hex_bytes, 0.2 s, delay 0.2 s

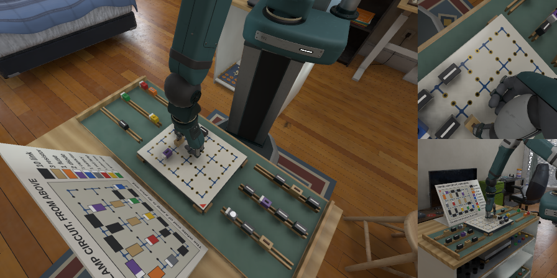R -57 520 350, -48 80 36, 64 60 -48, 18, tips 15 39 124, 22 71 100, 5 74 105. Base. Camera 599, 4 83 56, 100 -5 0

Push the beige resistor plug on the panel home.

7F783B819800800800CF6800800800800800800800800800800800800
